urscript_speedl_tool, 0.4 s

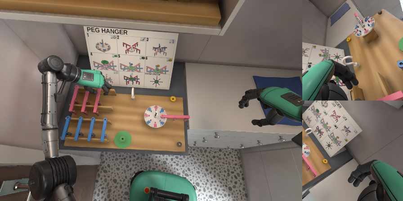R 315 399 140, 1 100 -1, -33 1 94, 40, tips 15 19 124, 23 74 125, 7 74 125, -10 41 66, -22 39 60. L -192 603 296, 0 100 5, -99 0 -11, 25, tips 14 -26 124, 24 -67 125, 6 -67 125, -10 -40 66, -21 -39 59. Base. Camera 747, 5 92 40, 100 -6 0

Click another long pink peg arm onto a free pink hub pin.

speedl(in_tool([0.000, 0.000, 0.000, 0.00, 0.00, 0.00]), a=5) # right
rq_move(149) # right
set_thumb([0.000, 0.000, 0.000]) # right
set_index([0.000, 0.000, 0.000]) # right
set_middle([0.000, 0.000, 0.000]) # right
set_ring([0.000, 0.000, 0.000]) # right
set_little([0.000, 0.000, 0.000]) # right
speedl(in_tool([-0.013, 0.049, 0.045, 0.01, -0.02, 0.31]), a=5) # left
rq_move(188) # left
set_thumb([0.000, 0.000, 0.000]) # left
set_index([0.000, 0.000, 0.000]) # left
set_middle([0.000, 0.000, 0.000]) # left
set_ring([0.000, 0.000, 0.000]) # left
set_little([0.000, 0.000, 0.000]) # left
set_base([0.000, 0.000, 0.000])
